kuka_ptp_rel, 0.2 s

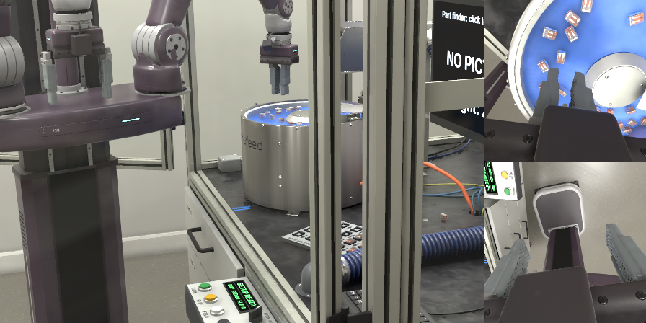R joints -19 1 4 121 0 54 19, 336 -93 403, 0 0 -100, 0 -100 0, 94. L joints 107 24 22 91 1 43 11, -63 585 272, 1 0 -100, 88 48 1, 18. Torso joints 779. Base. Camera 1789 -535 673, -85 46 -27, 48 88 -4

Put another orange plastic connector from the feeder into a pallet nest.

R: PTP_REL {A1 0.05, A2 -0.02, A3 0.01, A4 0.03, A5 0.01, A6 -0.03, A7 -0.06}
L: PTP_REL {A1 0.78, A2 2.85, A3 0.96, A4 -1.39, A5 0.02, A6 -2.34, A7 -0.80}
